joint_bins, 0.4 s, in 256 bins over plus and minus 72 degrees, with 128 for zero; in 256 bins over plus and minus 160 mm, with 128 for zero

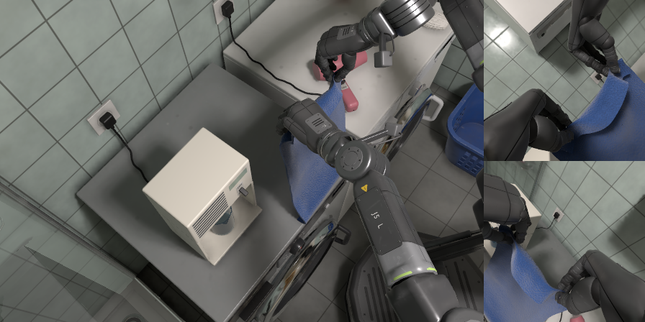R joints 128 78 -90 127 -97 99 -112, 365 -346 1212, 5 5 -100, 92 -38 3, 1, tips 13 34 125, 17 50 125, 4 49 125, -12 47 122, -28 49 109. L joints 116 3 -100 90 64 -28 53, 453 -243 1201, 30 -38 -87, -38 79 -48, 2, tips 13 -34 125, 20 -52 126, 3 -51 128, -13 -49 123, -28 -49 109. Torso joints 339. Camera 535 229 2001, 4 -45 -89, -99 8 -9

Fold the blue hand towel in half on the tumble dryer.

112 135 117 120 111 105 119 0 128 128 128 128 128 128 128 128 128 128 128 128 128 128 128 97 118 136 109 86 131 137 0 128 128 128 128 128 128 128 128 128 128 128 128 128 128 128 131
